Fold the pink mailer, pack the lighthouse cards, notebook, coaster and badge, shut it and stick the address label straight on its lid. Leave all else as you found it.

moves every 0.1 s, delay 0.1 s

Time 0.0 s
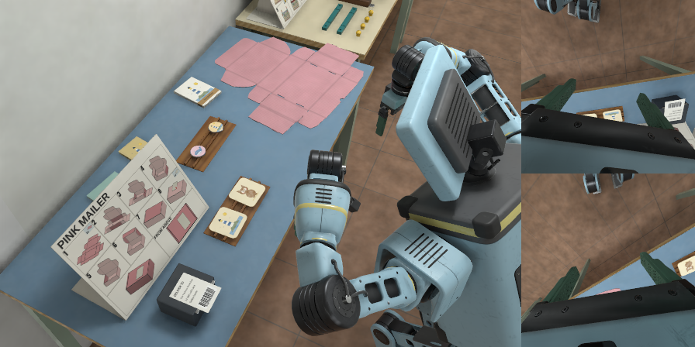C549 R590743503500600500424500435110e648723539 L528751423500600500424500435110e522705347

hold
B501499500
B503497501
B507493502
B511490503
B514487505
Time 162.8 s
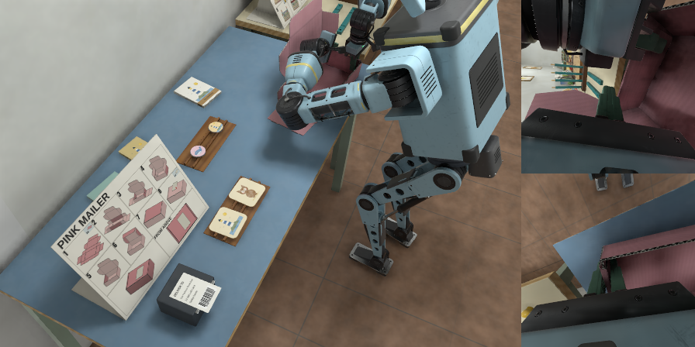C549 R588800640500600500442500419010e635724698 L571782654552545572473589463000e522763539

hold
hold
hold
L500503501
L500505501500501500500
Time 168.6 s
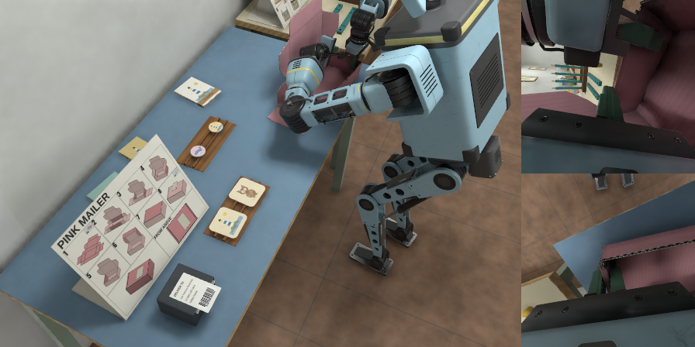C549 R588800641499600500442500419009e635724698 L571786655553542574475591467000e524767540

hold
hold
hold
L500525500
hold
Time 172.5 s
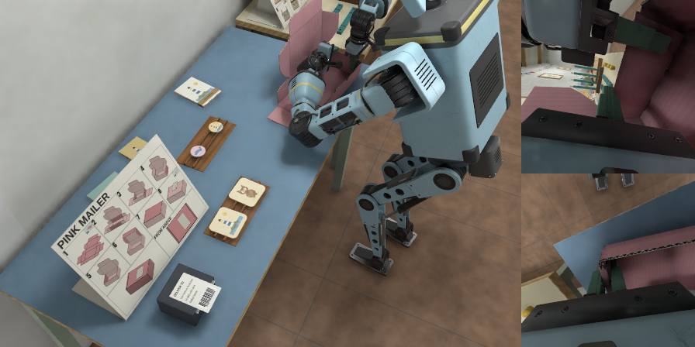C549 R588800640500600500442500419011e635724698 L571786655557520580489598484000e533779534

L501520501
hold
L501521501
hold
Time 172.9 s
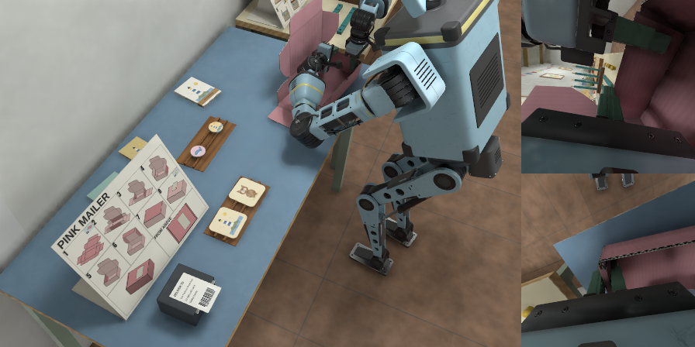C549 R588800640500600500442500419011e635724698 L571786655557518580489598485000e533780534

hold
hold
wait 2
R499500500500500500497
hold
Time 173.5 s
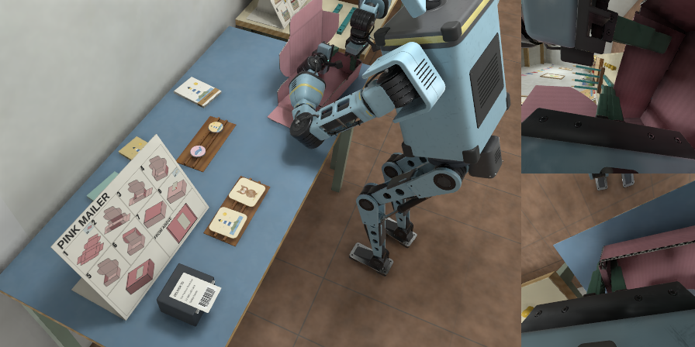C549 R588800640500600500442500419011e635724698 L571786655557518580490598485000e534780534

hold
hold
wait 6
R500501500500500499495
hold
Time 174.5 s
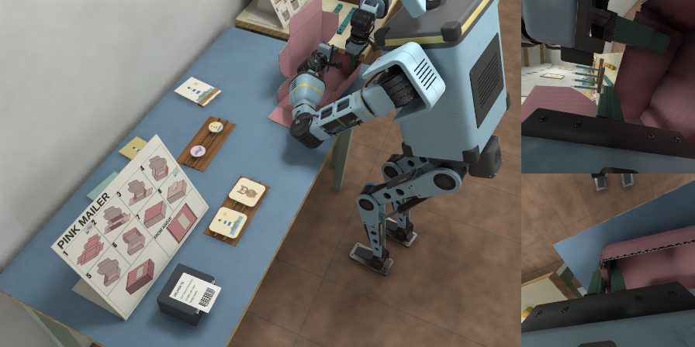C549 R588800640499600500442500419010e635724698 L571786655557518580489598485000e534780534

hold
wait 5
R499502500
R499505500
R499508500
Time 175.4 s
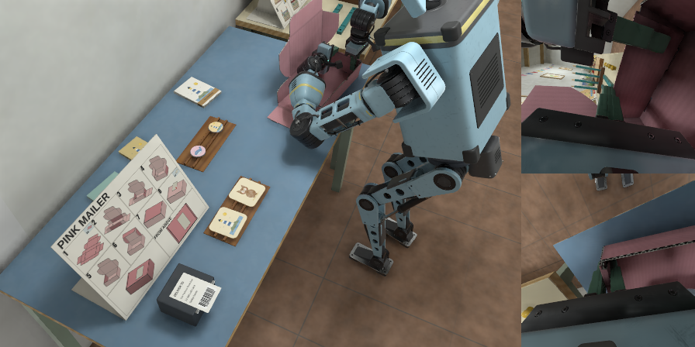C549 R588800641499600500441500419009e635724698 L571786655557518580489598485000e534780534

R499511500
R499513500
R499514500 L501522501
hold
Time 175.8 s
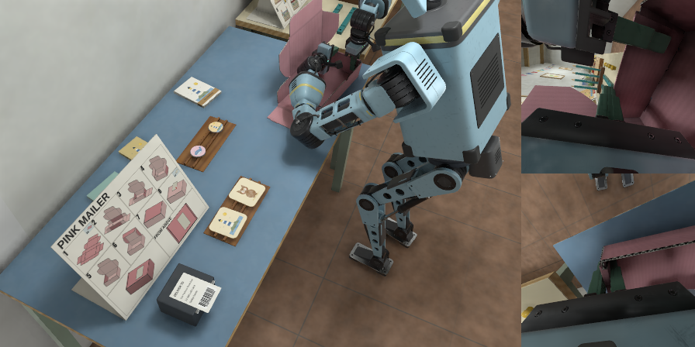C549 R588800640500600500441500419009e635725698 L571786655557518580489598485000e534780534

R500514500
hold
R500515500
hold
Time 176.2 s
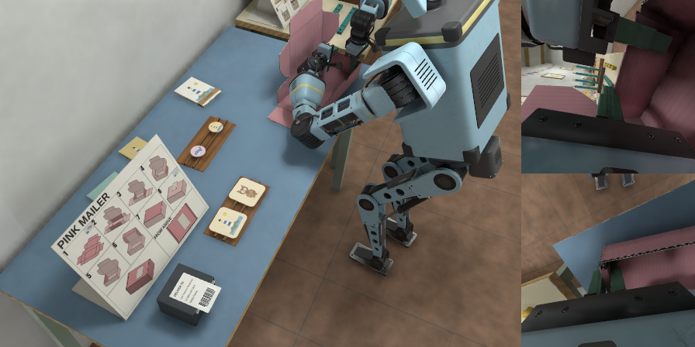C549 R588800640499600500441500419010e635725698 L571786655557518580489598486000e534780534

hold
hold
hold
hold
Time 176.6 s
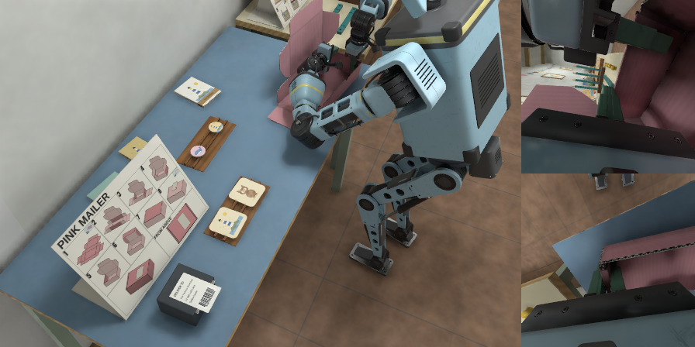C549 R588801640499600501441500419009e635725698 L571786655557518580489598486000e534780534

hold
R499513500 L501514502
R499511500 L502505502
R499510500 L502498502
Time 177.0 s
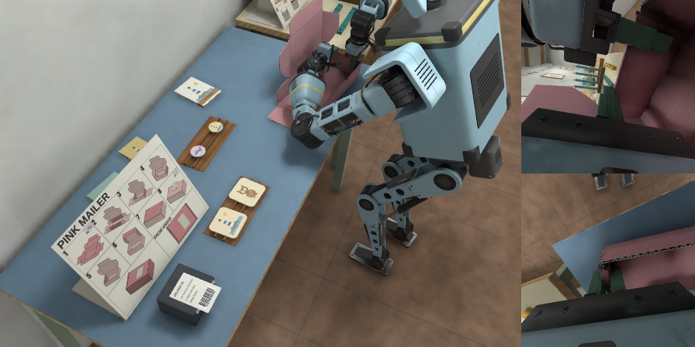C549 R588801640499600501441500419009e635725698 L571786655557518580489598485000e533780534

R499509500 L501492500
L493486486496501503500
L483485469493501505500
L476487461492501505500
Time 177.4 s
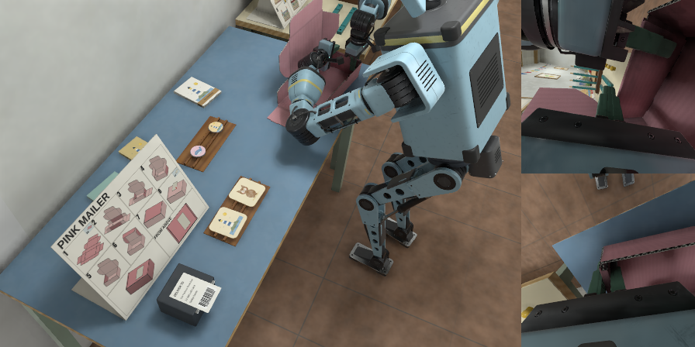C549 R588801640499600501442500419009e634725698 L571782652557524579486597480000e529775533

L474489460492501504500
L475491459492501504500
L476494458493501504500
L476497457494500504500e492478461
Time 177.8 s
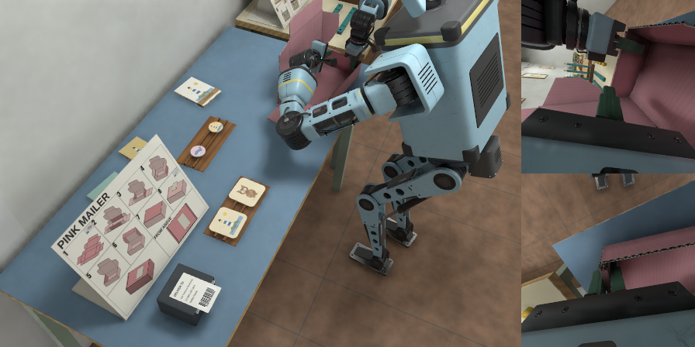C549 R588801640499600501442500419009e635725698 L560777635555537575479593469000e520764518

L475498458494500504500
L474498459493501504500
L472498461493501504500
L469499464494501504500
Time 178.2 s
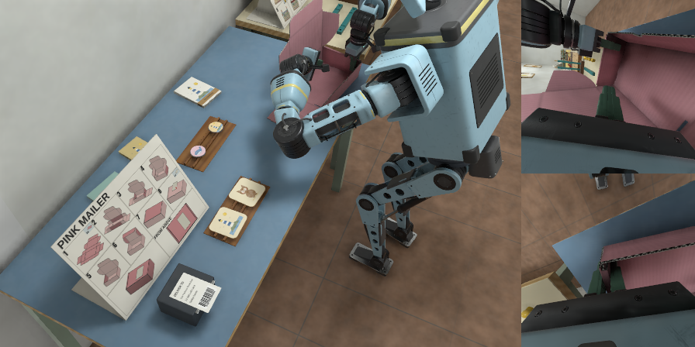C549 R588801640499600501442500419009e635725698 L550775617552548571473588461000e518755501

L466501466495501504500
L462504467495500503500
L459508468496500502500e505486479
L459511470496500502500
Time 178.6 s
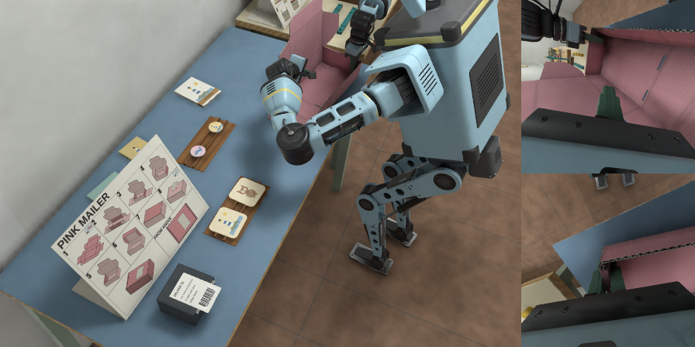C549 R588801640499600501442500419009e635725698 L535775602549556567468583454000e519749489

L461513474497500502500
L465517483497500502500
L467518495
L466521511
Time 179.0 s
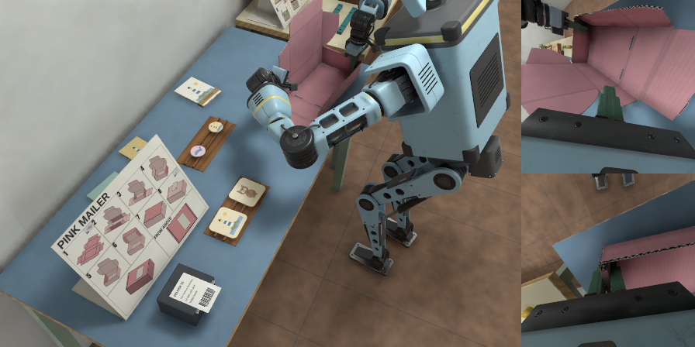C549 R588801640499600501442500419009e635725698 L518780591547560564465580451000e521746484

L467524522499500500500
L485529527
L505530526
L510521517
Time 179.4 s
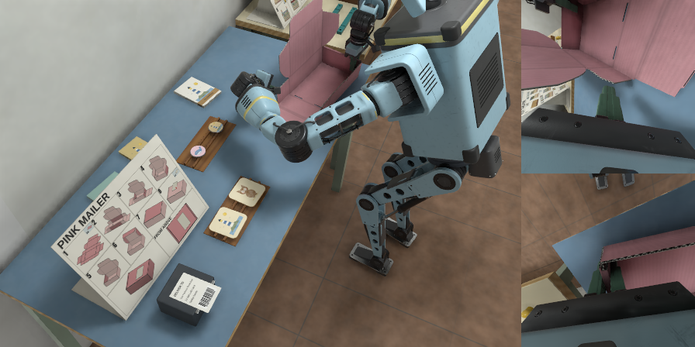C549 R588801640499600501442500419009e634725698 L507790598547561564465579450000e518752496

hold
hold
hold
hold
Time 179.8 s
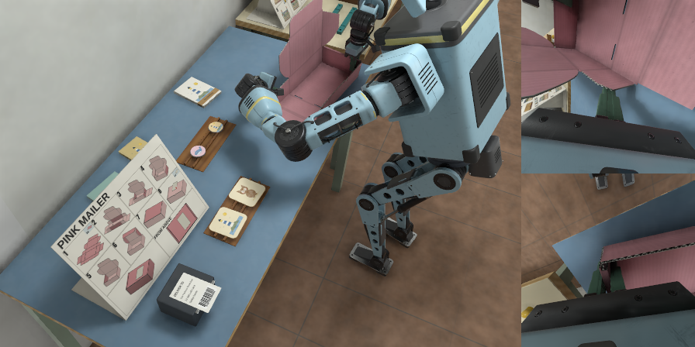C549 R588801640499600501442500419009e634725698 L510795602547561564465579450000e519755499

hold
L498501501
hold
L498501501
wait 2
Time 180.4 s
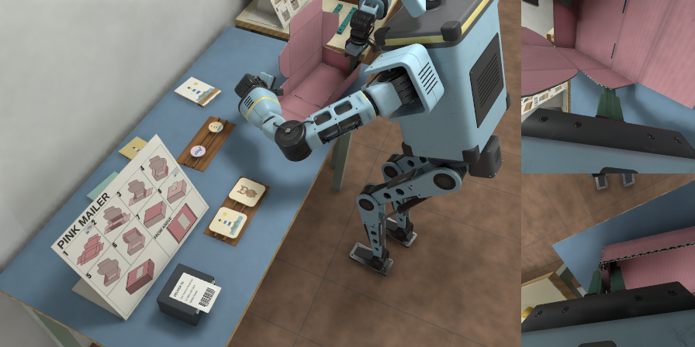C549 R588801640499600501442500419009e634725698 L510795602547561564465579450000e518755499

L506504498501500499500
L512506494503500499500
L515507492503500499500
L516504494503500499500e504499486
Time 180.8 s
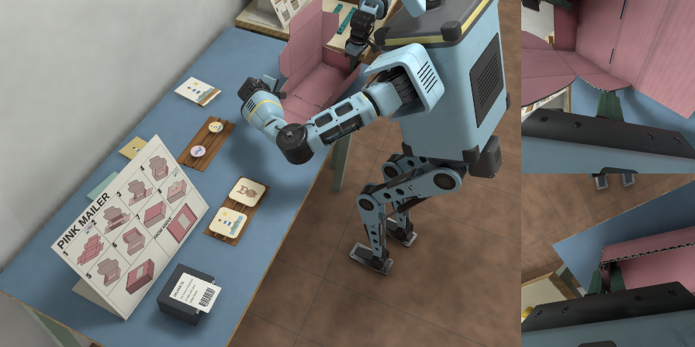C549 R588801640499600501442500419009e634725698 L513796600547559565466581452000e520756496

L517502495
L517500496
L517499497
L516499499500499499500
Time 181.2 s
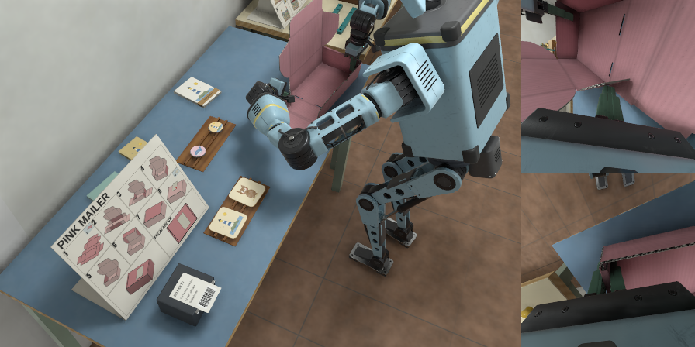C549 R588801640499600501442500419009e634725698 L520797598548558566466582453000e521755491

L516499502500497500500
L517499504500496500500
L516500506500495500500
L514500508500495499500
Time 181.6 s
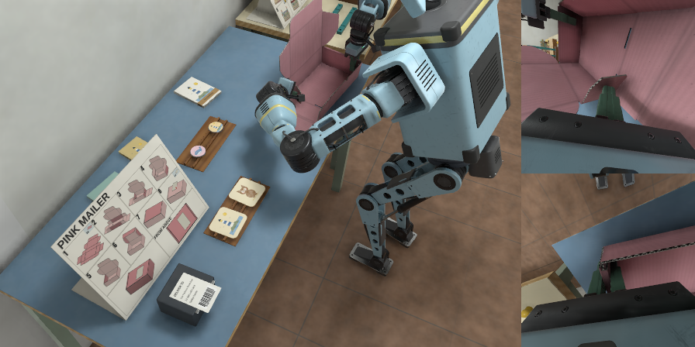C549 R588801640500600501442500418009e634725698 L528796599544558569468582452000e522754487

L513500510500494499500
L512499512500493500500
L511500512500493500500
L510500513500492500500
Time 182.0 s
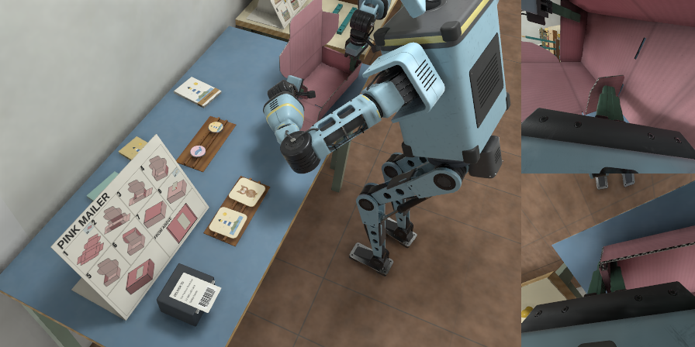C549 R588801640500600501442500419009e634725698 L534796603538558573474582449000e523755487

L509501515500491500500
L508501517500491500500
L506501517500490500500
L503501516500489500500
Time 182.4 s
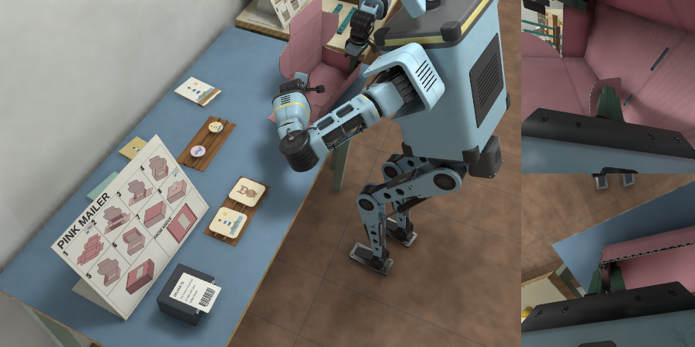C549 R588801640500600501442500419009e634725698 L538796609528558577480582446000e522756490

L501500511
hold
L498501501500499499500
hold
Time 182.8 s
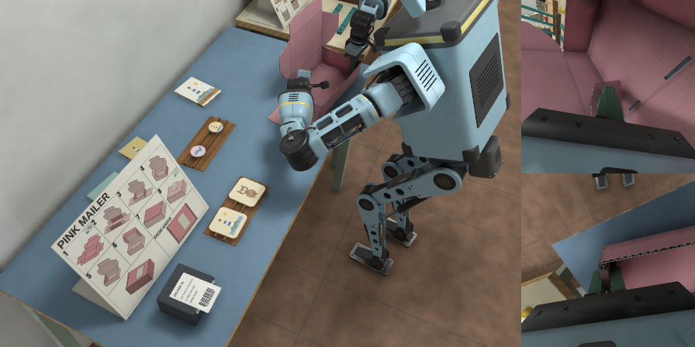C549 R588801640499600501442500419009e634725698 L538796613521558579485582444000e522759492

L499501500500500500500
L499501501
L499501503500498500500
L499501506500496500500e500502504
L500501507500495500500
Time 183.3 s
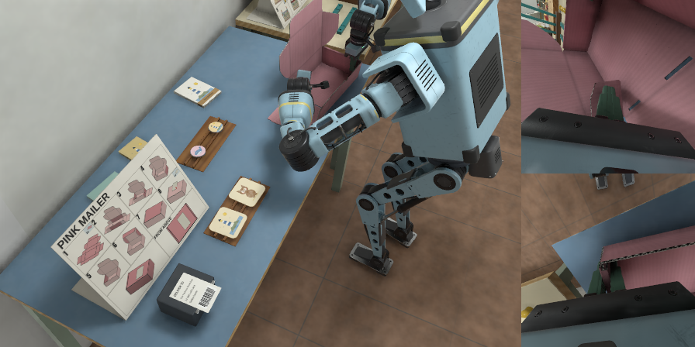C549 R588801640499600501442500419009e634725698 L538796613520557579486582444000e522759493

L500500507500496500500
L499501507500496500500
L498501507500496500500
L498502507500496500500
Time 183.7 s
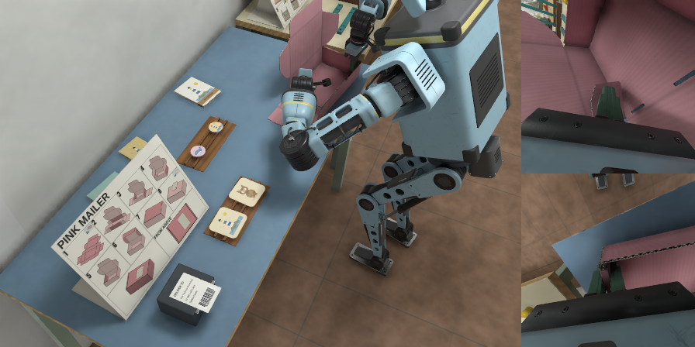C549 R588801640499600501442500419009e634725698 L538796615515557581489582444000e523761495

L498502507500497500500
L497501507500497500500
L497501506500496500500
L497501506500496500500
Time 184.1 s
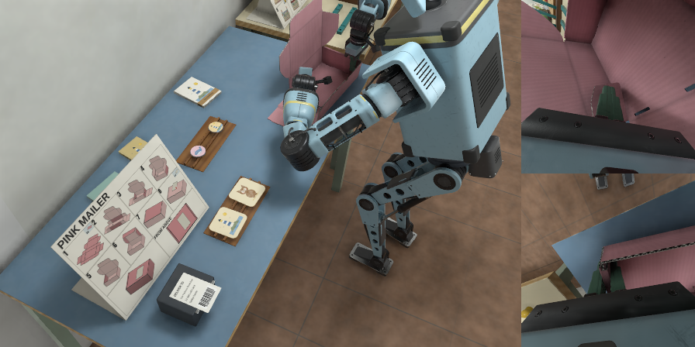C549 R588801640499600501442500419009e634725698 L538796618511557581492582443000e524764497

L497501505500497500500
L498501504500498500500
hold
L499501501
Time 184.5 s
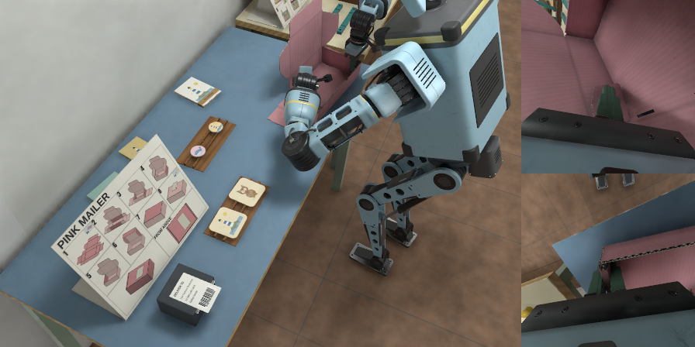C549 R588801640499600501442500419009e634725698 L537796620507557582495582443000e525766499

hold
L499500499500501500500
L502500490499507500500
L504500480499513500500
L501499476500515499500
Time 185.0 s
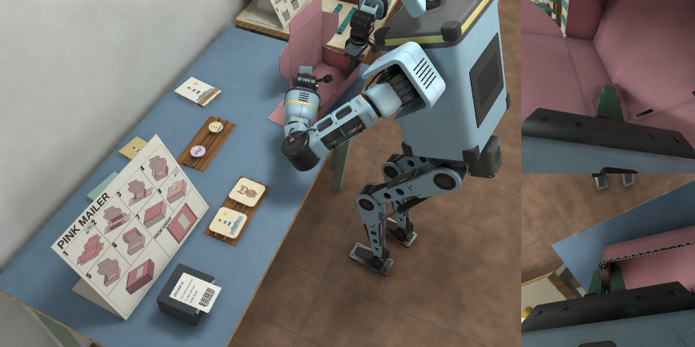C549 R588801640499600501442500419009e634725698 L537796618510558581492582443000e524764497

L497499476500516499500
L493500477500516500500
L489500478500516500500
L484500478500515499500
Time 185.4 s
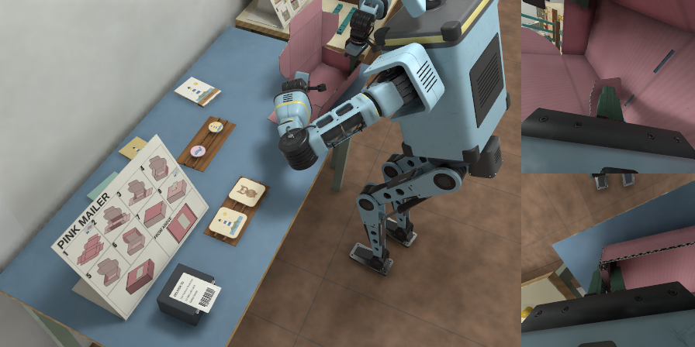C549 R588801640499600501442500419009e634725698 L537796608528558576480581446000e521754489

L482499478500514499500
L488497475500511500500
L496495472500507500500
L503493468500505500500
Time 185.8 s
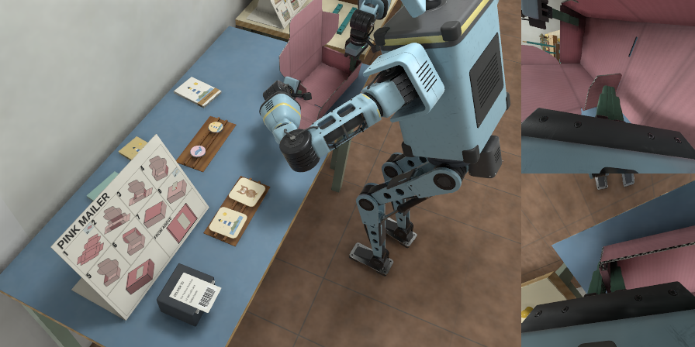C549 R588801640499600501442500419009e635725698 L531795598543558569470582451000e522751485

L508492466500505500500e509480474
L509493467500504500500
L510494469
L512495470
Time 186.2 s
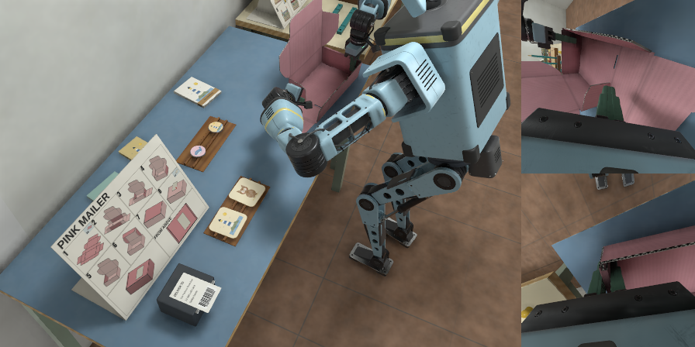C549 R588801640499600501442500419009e635725698 L533792583547558567466582453000e526744474

L514496472
L518500475
L522503479
L525507489
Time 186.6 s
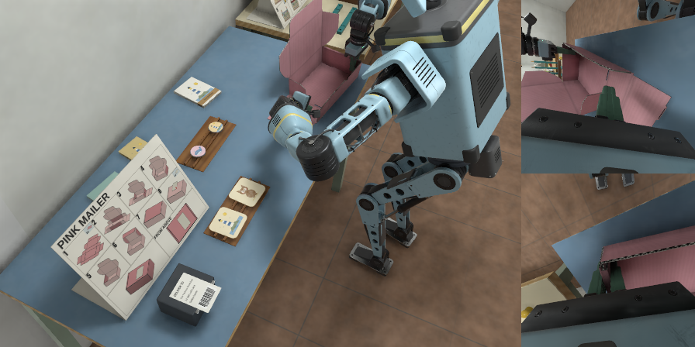C549 R588801640499600501442500419009e635725698 L540790571547558567466582453000e532735463

L525511499
L521515512
L516516520
L514515518
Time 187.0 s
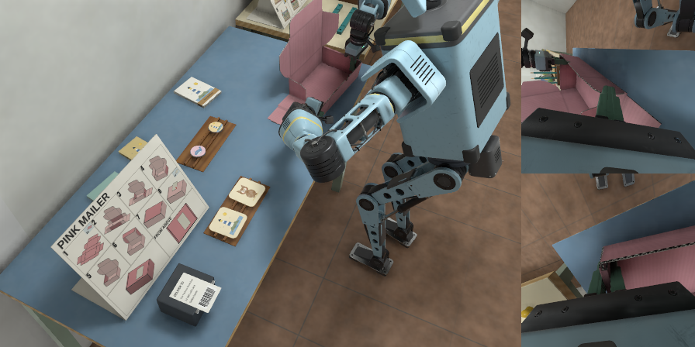C549 R588801641500600501442501419009e635725698 L549793569547558567466582453000e534733461

hold
R499501501500500500500 L499501502500500500514
L499501502499501500505
R499501501 L499500504499501500500
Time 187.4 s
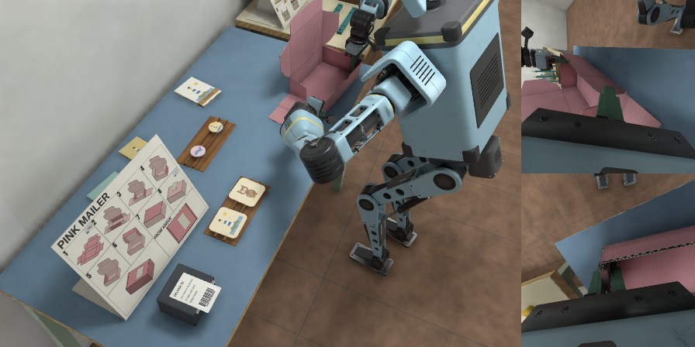C549 R588801642500600501442501419009e636724699 L549793569545557568466582454004e534733461

L500500501
hold
hold
L497509505499500499500
